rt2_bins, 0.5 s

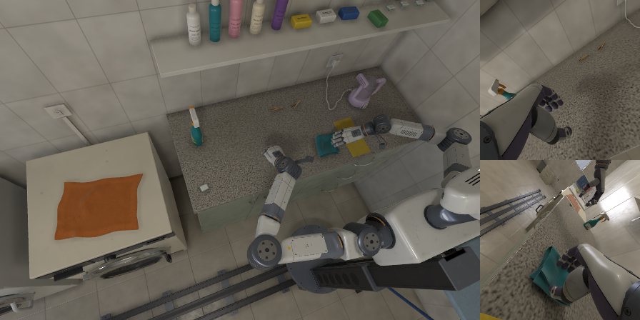R 513 -95 72, 21 9 -97, 3 99 10, 41, tips 15 19 124, 21 75 125, 4 76 125, -12 75 121, -27 77 109. L 500 313 161, 8 -11 -99, -100 0 -8, 47, tips 15 -15 125, 21 -78 125, 4 -78 125, -13 -78 122, -28 -80 109. Base. Camera 123 729 1196, 37 -23 -90, -34 -94 10

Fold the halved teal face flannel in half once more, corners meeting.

0 128 135 97 128 123 130 147 128 124 129 128 131 129 128 129 128 128 128 128 128 128 128 128 128 128 128 128 128 128 128 128 128 128 128 128 128 128 128 128 128 128 128 128 128 128 128 128
